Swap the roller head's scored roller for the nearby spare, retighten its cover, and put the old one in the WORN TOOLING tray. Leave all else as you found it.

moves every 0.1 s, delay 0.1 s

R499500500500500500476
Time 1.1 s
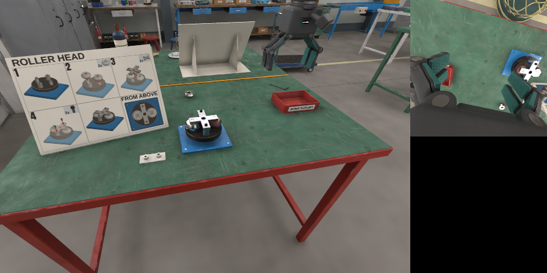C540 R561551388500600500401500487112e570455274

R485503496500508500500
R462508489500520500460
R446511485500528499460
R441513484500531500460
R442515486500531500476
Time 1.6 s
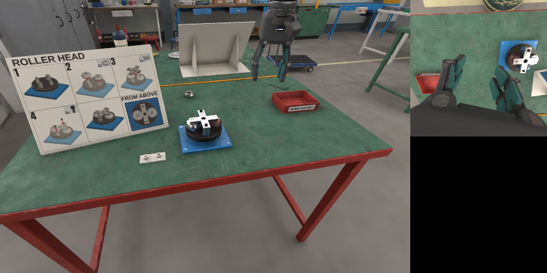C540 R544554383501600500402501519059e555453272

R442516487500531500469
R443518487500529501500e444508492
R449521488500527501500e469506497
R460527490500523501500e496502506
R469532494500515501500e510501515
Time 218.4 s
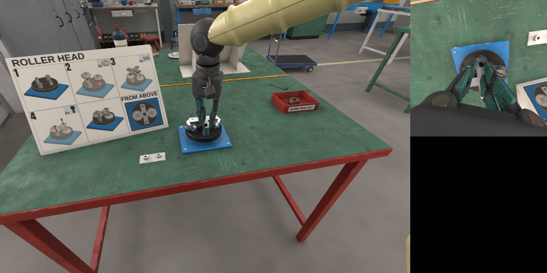C540 R503587375500600500403500523019e600486318

hold
hold
hold
R501500499500505500500
R502501498500521500500
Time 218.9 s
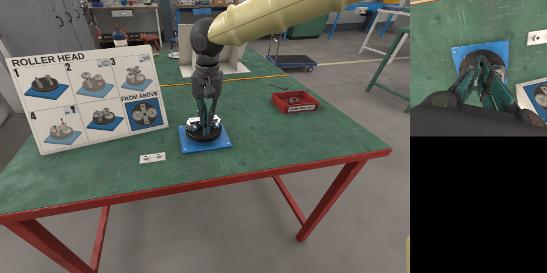C540 R503587375500600500403500523008e600486318

R503501497500537500500e487482485
R503501496500544500500
R503501496500545499500e479477480
R502501495500545499500e476478479
R501501496500541500500e476479480
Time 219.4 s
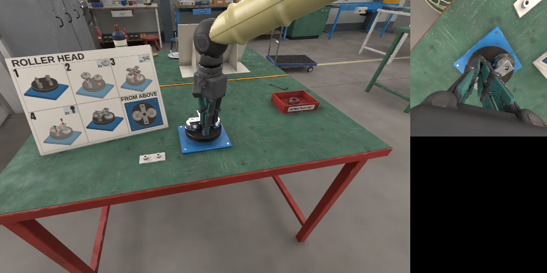C540 R504587374500600500435500576008e592477310

R500501498500525500500e484487488
R500501500500509499514
R499501501500502500510
hold
hold
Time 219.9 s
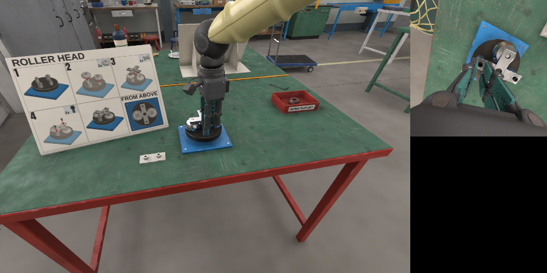C540 R505587373500600500469500595020e586471305

hold
hold
R501486499
R503473498500500500520e509495487
R513469493e518495482
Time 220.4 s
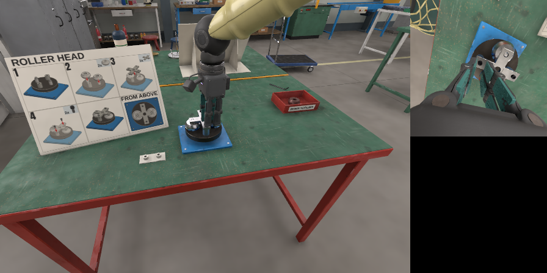C540 R505583372500600500469500595019e586471303

R524474488500500500540e526496477
R531477485500500500531e531498474
R534477485500500499531e533500472
R535479484e536504473
R535480484499500500537e549516483
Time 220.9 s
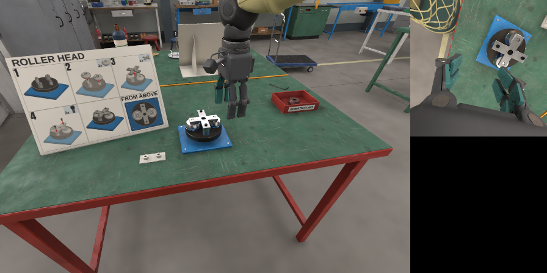C540 R520569366500600501469499595086e601469290

R535480484e560530494
R533482487e559537500
R520490493e535526502
R506497498e510509503
Re499500503
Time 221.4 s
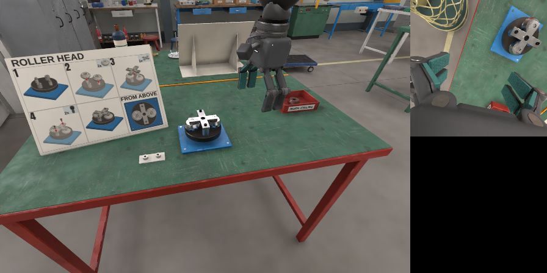C540 R535560359499600500469499595112e627482285

hold
hold
hold
hold
hold
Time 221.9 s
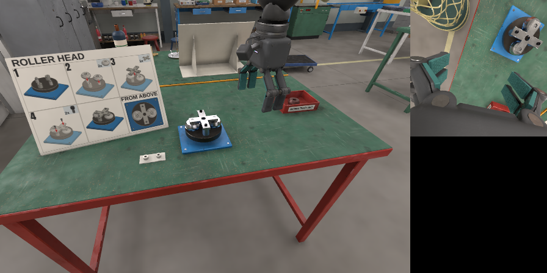C540 R535561359500600500469500595112e628482285

hold
hold
hold
hold
hold
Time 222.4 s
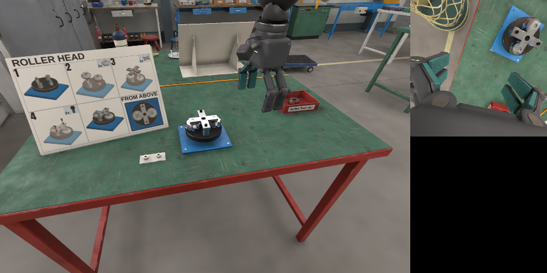C540 R535561359500600500469500595112e628482285

hold
hold
hold
hold
hold
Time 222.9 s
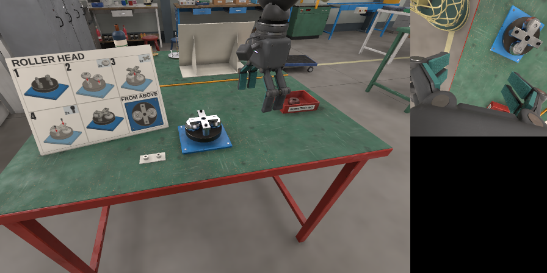C540 R535561359500600500469500595112e628482285

done
